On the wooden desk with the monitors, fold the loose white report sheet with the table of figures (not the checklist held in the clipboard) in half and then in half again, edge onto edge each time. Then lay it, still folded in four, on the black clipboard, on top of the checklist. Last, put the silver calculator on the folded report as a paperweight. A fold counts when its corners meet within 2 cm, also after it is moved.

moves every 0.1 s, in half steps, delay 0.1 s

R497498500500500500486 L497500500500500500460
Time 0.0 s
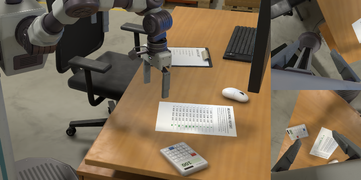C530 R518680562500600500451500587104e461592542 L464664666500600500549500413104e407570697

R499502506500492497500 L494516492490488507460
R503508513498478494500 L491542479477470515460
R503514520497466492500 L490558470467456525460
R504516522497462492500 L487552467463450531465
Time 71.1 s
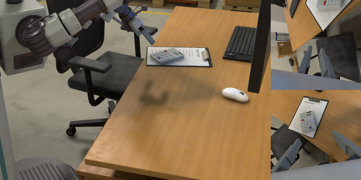C530 R514691699552580530551499414104e492610625 L491696761566567535441574468024e410714728

R497498500
R497498500
hold
hold
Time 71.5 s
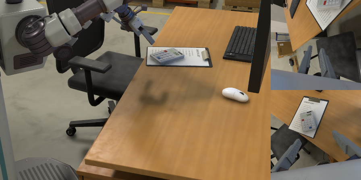C530 R513691699552580530551499414104e492610625 L491695761566567535441574468024e410714728

hold
R499498498
hold
hold
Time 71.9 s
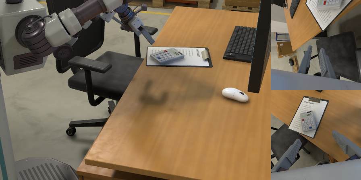C530 R513691699552580530551499414104e492610625 L491695761566567535441574468024e410714728

hold
hold
hold
hold
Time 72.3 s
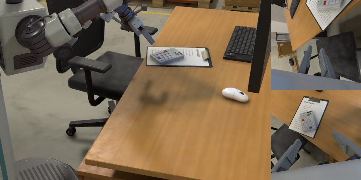C530 R513691699552580530551499414104e492610625 L491695761566567535441574468024e410714728

done
